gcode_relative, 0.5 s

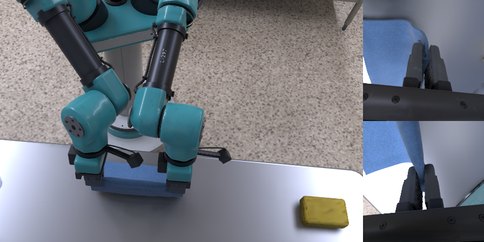R 741 -260 990, 27 -13 -95, 86 -40 30, 8. L 824 -85 989, 28 -13 -95, 86 -40 30, 8. Camera 1102 -242 1795, -46 24 -85, 37 93 7

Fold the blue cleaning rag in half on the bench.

T1 G91 G1 X13.7 Y-7.0 Z-19.0 A-1.6 B-3.3 C0.1 S5.8
T2 G91 G1 X14.2 Y-6.4 Z-18.7 A-1.9 B-3.2 C0.1 S7.1
